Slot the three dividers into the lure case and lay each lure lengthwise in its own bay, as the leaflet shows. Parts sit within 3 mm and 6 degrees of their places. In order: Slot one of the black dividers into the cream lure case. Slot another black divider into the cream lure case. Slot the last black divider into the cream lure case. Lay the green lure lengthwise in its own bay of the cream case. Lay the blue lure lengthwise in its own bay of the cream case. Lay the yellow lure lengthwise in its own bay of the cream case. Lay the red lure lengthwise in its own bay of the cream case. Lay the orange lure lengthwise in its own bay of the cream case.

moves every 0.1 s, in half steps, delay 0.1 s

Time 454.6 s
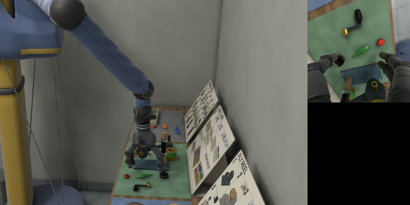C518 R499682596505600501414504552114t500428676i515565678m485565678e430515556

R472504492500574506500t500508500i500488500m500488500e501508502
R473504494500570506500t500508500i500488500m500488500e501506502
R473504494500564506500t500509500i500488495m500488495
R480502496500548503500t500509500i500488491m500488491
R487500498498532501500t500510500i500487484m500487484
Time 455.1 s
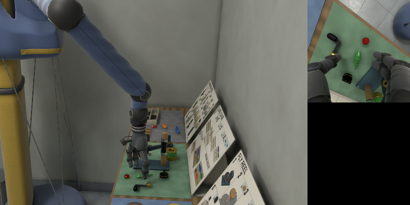C518 R492684593501600500462500593083t500440676i515546675m485546675e428516555

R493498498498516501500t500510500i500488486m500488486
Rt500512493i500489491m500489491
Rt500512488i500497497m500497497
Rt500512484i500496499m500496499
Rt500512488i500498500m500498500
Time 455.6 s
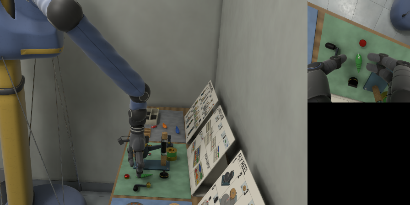C518 R491684593500600499472501596052t500457671i515531660m485531660e428516555

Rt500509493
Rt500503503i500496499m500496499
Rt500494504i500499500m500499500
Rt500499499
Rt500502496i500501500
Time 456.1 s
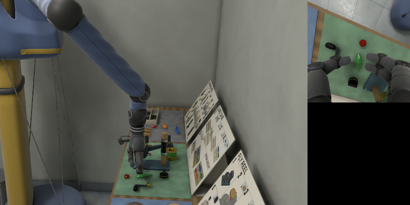C518 R491684593500600499472501596040t500465663i515527660m485527660e428516555

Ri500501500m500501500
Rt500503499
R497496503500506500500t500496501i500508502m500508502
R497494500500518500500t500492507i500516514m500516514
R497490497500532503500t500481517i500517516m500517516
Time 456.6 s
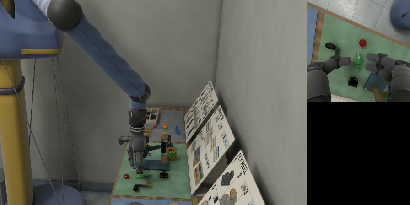C518 R491684593500600499475501597042t500467659i515531661m485531661e428516555

R496486495497548505500t500474516i500521513m500521513
R496484495495560507500t500471510i500522506m500522506
R498484494494568505500t500472503i500530503m500530503
R496484493494570505500t500474501i500527502m500527502
R493484492494570505500t500480500i500527500m500527500e514500507
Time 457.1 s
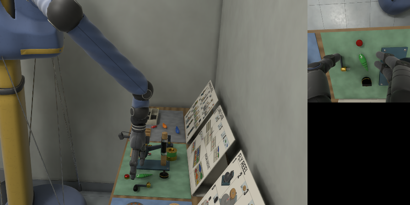C518 R491681591495600498526504597119t500428677i515569679m485569679e428516555

R496484493492570507500t500487500
R499482493491570505500
R495484491490570506500t500494499
R495484491488568505500t500497499
R496486495490558504500
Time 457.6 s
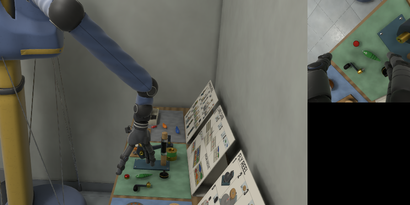C518 R490678588488599496579512560152t500409677i515590678m485590678e430516556

R497488497491544502500
R496492498494530502500
R497494500
hold
R498496501500500500500
